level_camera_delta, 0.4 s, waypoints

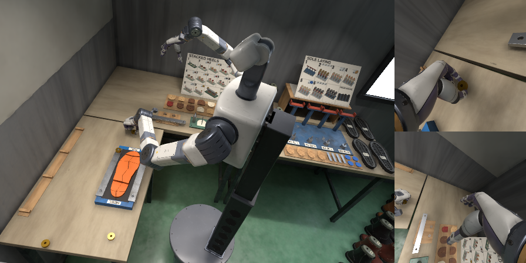R -38 634 1244, 0 100 0, -90 0 44, 96, tips 15 -12 123, 21 106 124, 4 106 125, -13 107 122, -28 104 102. L -216 1050 1061, 0 100 0, 79 0 -62, 13, tips 15 -27 124, 15 -65 125, 7 -44 66, -10 -40 59, -21 -39 53. Camera 1066, 11 68 73, 99 -16 0

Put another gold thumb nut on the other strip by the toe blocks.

R501500500500500500500 L500484501500500500487t501490498i502509498m500499497r499498498l500499499
